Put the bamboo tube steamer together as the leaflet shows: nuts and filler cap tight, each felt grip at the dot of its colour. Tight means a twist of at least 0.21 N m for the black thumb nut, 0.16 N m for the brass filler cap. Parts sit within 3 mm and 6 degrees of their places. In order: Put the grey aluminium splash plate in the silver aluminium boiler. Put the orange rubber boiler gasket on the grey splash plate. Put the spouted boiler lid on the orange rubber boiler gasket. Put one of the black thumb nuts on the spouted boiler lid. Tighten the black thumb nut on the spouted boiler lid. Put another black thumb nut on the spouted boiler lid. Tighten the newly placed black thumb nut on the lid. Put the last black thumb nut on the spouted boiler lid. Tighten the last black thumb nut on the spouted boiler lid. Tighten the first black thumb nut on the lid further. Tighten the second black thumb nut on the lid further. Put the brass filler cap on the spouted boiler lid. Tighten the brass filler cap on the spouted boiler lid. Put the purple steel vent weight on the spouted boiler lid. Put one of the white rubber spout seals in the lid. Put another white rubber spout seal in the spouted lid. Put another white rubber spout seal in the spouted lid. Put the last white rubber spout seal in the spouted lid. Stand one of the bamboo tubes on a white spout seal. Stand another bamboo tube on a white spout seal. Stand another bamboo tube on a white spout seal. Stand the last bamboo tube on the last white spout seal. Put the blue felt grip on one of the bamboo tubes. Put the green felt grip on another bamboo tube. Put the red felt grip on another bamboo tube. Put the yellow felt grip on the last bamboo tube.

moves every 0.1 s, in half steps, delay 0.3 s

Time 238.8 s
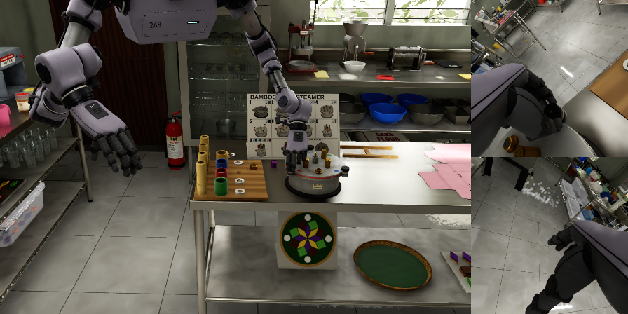C525 R433598453500600500589500455096t515488623i526605624m505606625r484606622l460602603e372591519 L552673595501600500518500598022t517472624i522435625m505435624r489460562l473462556e526575673

L504498497500506500500i499515495m500512495r500499497l500499498
L504498497500508500500t500471489l500499498
L502500496500522500500
L502500496500536500500r500499498l500499498
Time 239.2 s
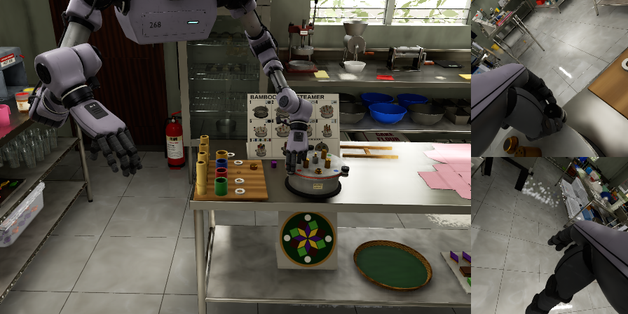C525 R433598453500600500589500455096t515488623i526605624m505606625r484606622l460602603e372591519 L552673595500600501521499598022t517472624i522434625m505435624r488459558l473462553e527575673

L502498496500542500500
L501500498500544500500
L498500499499546502500m500509496r500499500l500499500
L498498499499544502500
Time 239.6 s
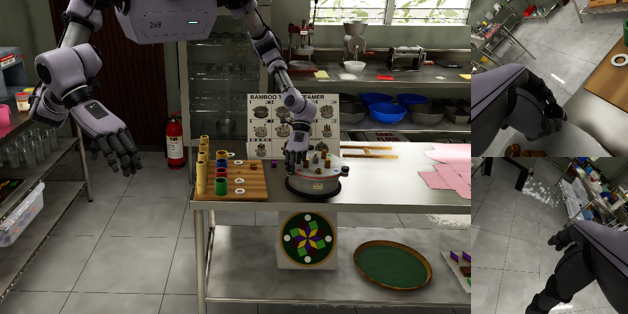C525 R434598453500600500589500455096t515488623i526605624m505606625r484606622l460602603e372591519 L552673594501600501540499591021t515472624i522434625m505437624r488458556l472461551e531575670

L498498499500546500500
L498500499500544500500
L499500497502544501500
L498500499502544501500
